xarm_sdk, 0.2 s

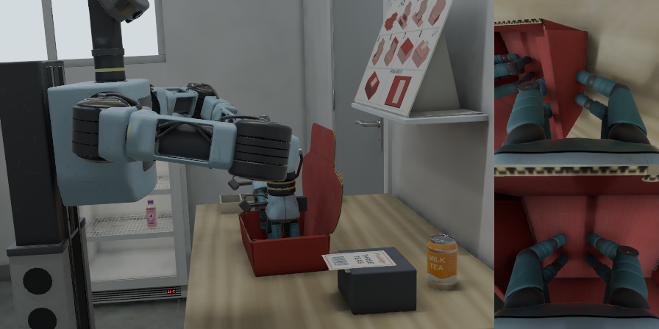R 387 -35 18, 0 0 -100, -7 100 0, 27, tips 19 -21 131, 19 22 131, -19 22 131, -19 -21 131. L 375 122 32, 4 -47 -88, -5 88 -48, 5, tips 19 6 125, 19 -15 129, -19 -15 129, -19 5 123. Base. Camera 263 -1207 433, 5 98 -18, 100 -6 -5
right.set_servo_cartesian([387.0, -35.2, 17.5, -179.9, 0.0, -176.2])
right.set_gripper_position(206)
right.move_thumb(18.7, -21.4, 131.0)
right.move_index(18.6, 21.9, 130.8)
right.move_middle(-18.6, 21.7, 130.7)
right.move_ring(-18.6, -21.5, 131.0)
left.set_servo_cartesian([374.5, 122.4, 32.4, -151.5, 0.5, -176.2])
left.set_gripper_position(37)
left.move_thumb(18.6, 6.3, 124.7)
left.move_index(18.6, -14.7, 128.9)
left.move_middle(-18.6, -14.8, 129.0)
left.move_ring(-18.6, 4.6, 122.6)
base.move(0.0, 0.0, 0.0)

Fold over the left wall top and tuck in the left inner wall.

right.set_servo_cartesian([386.3, -35.5, 9.4, -180.3, -0.3, -176.3])
right.set_gripper_position(212)
right.move_thumb(19.5, -21.5, 131.4)
right.move_index(18.6, 22.7, 131.1)
right.move_middle(-18.6, 22.5, 131.3)
right.move_ring(-18.6, -25.0, 132.0)
left.set_servo_cartesian([375.0, 124.2, 13.4, -150.9, 0.3, -176.3])
left.set_gripper_position(0)
left.move_thumb(18.6, 10.1, 126.8)
left.move_index(18.6, -3.6, 123.9)
left.move_middle(-18.6, -3.7, 123.9)
left.move_ring(-18.6, 5.2, 125.2)
base.move(-0.1, 0.0, 0.0)
